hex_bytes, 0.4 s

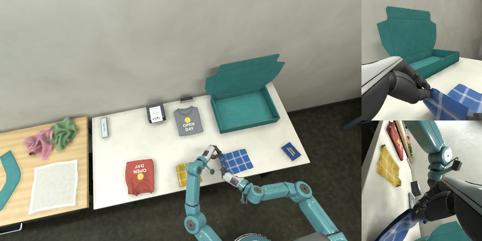R 189 1240 252, -17 73 66, -87 -43 25, 0, tips 15 38 126, 22 50 126, 5 49 127. L 169 1240 358, 66 74 12, -14 27 -95, 0, tips 15 -38 125, 22 -51 126, 4 -50 124. Base. Camera 1344, -5 90 42, 100 5 0

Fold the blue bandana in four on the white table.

8137FE804800800800FFF8008008008008008008008008007FA7FF7FD800800800FFC800800800800800800800800800800800800
